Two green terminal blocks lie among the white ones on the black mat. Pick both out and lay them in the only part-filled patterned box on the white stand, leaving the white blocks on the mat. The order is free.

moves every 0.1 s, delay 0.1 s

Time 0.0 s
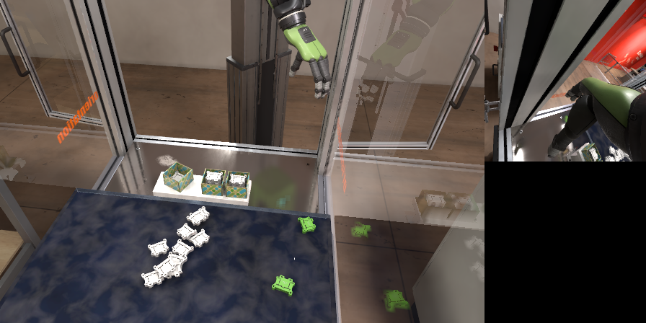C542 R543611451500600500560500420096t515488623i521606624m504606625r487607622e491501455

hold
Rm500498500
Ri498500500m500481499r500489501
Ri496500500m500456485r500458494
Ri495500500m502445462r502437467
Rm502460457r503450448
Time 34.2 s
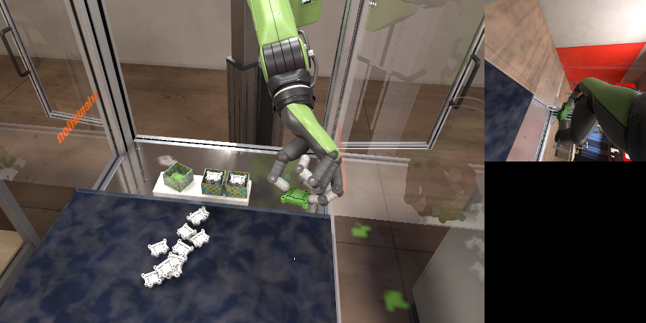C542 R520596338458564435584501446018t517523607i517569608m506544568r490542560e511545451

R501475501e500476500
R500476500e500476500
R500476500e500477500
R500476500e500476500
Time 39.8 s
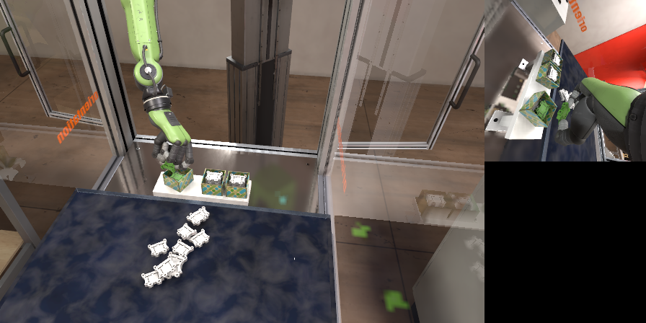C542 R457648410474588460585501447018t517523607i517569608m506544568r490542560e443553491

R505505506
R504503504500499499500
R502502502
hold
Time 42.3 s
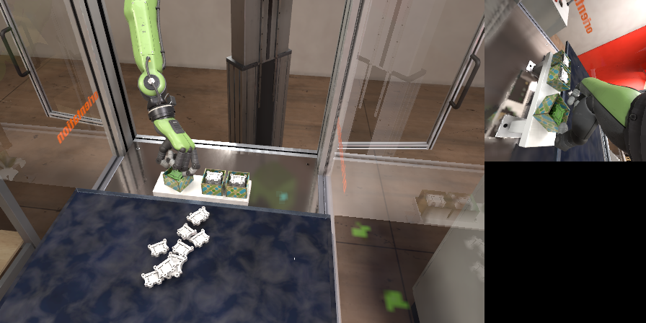C542 R458654411475588460585500448027t516518606i516576608m506543573r490541564e442560492

hold
Rr500500501
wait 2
R501498500501500500500
R502495500503499500500
R502489500507497499500
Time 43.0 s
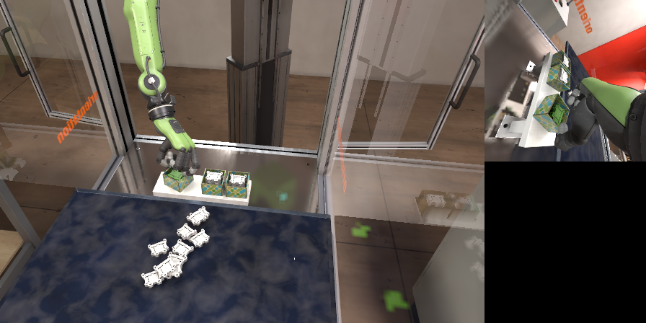C542 R459654411476589461585501448027t516518606i516576608m506543574r490540566e442558491

R502484499510495497500t500498501i500503500
R502479499512493493500t499492509i499511512
R502476500512491489500t500487516i499519518
R501472500511490487500t500478515i500522513
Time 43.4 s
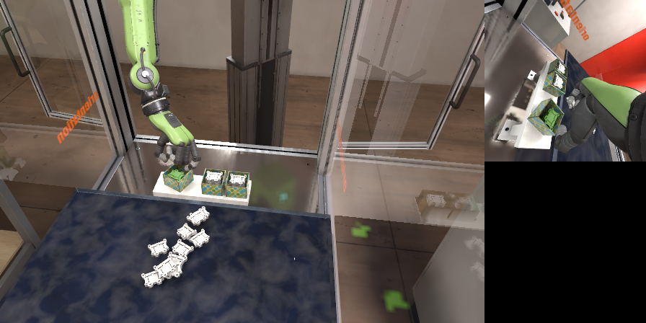C542 R460646412487595473590500457041t515510616i515589621m506543574r490540566e445548483

R501469501509490487500t499479507i501516503
R502467501508491488500t501487501
R504467502507492490500t500494499i500503499
R504468502507492491500t500497499
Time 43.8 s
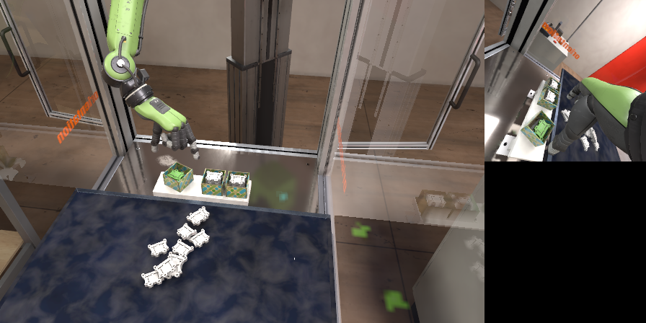C542 R461633412506599484594489468069t516490624i516605624m506543574r490540566e448545480

R504469503507493492500
R503471502506494493500
R503473502505495494500
R503477502505496496500
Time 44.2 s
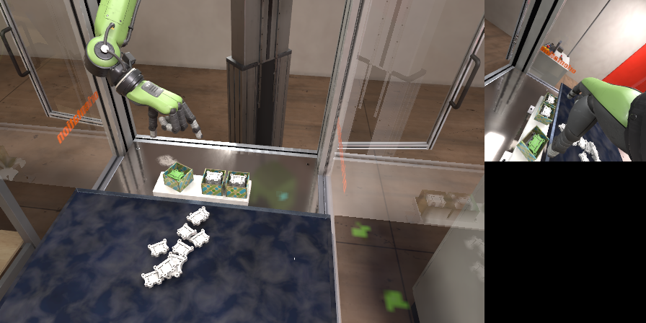C542 R463621413518598493595481476071t515488623i515605624m506543574r490540566e450542477

R504480502504497497500
R503486502503498498500
R502490501502498498500
R501495501
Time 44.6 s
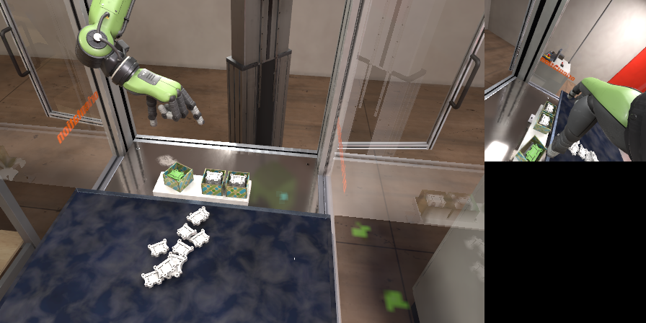C542 R464615414521598499595479478071t515488623i515605624m506543574r490540566e451540476

hold
hold
hold
hold
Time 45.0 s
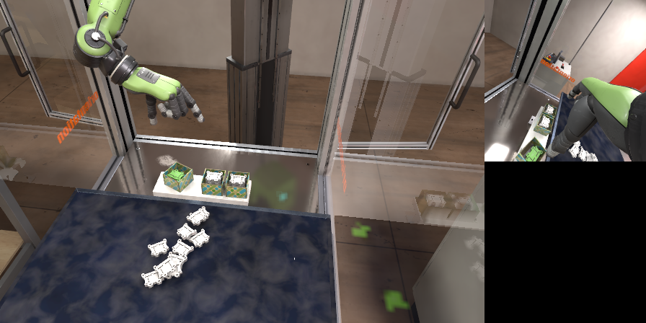C542 R464615414522598499595479479071t515488623i515605624m506543574r490540566e451540475

hold
hold
hold
hold
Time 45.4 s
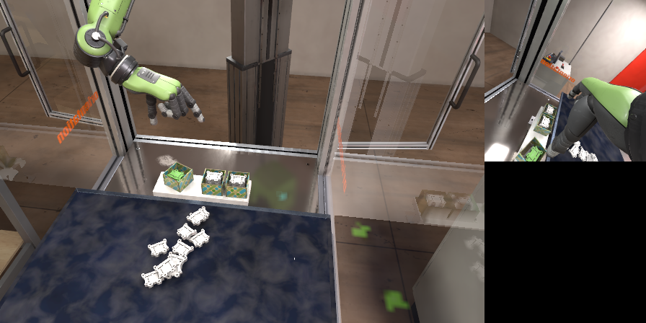C542 R464615414522598499595479479071t515488623i515605624m506543574r490540566e451540475

hold
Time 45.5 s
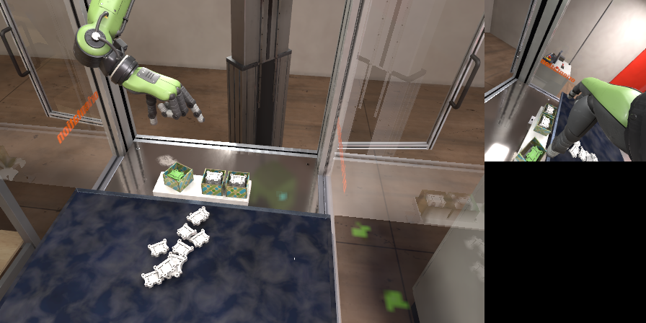C542 R464615414522598499595479479071t515488623i515605624m506543574r490540566e451540475

hold
hold
hold
hold
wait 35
done
